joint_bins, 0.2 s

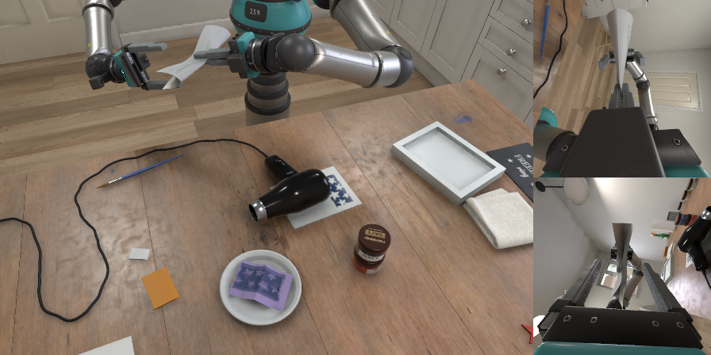R joints 73 52 -93 90 21 61 -32, 426 -32 251, -1 95 31, 0 31 -95, 77. L joints 59 54 -45 108 129 -60 41, 390 30 269, 0 -95 -31, 0 -31 95, 2. Torso joints 140. Camera 1024 499 744, -60 -29 -74, -45 89 1

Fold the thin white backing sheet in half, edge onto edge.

128 116 134 137 131 105 124 220 128 128 128 128 128 128 128 0 128
